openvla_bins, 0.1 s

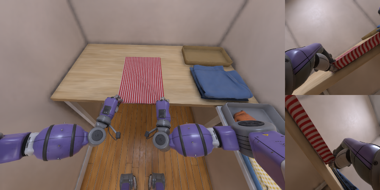R 120 39 574, 37 -29 88, -20 -95 -23, 0, tips 14 40 125, 26 47 125, 8 48 125, -10 43 56. L -131 34 578, 16 -20 97, -13 97 22, 0, tips 15 -41 126, 25 -50 125, 9 -52 127, -10 -43 56. Base. Head 0 54. Camera 1314, 0 -58 -81

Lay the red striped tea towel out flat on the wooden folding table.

128 127 128 128 128 128 0 128 126 129 129 129 129 128 129 129 128 128 128 128 127 128 128 128 128 0 128 130 129 128 127 129 128 127 129 128 128 128 128 128 128 128 128
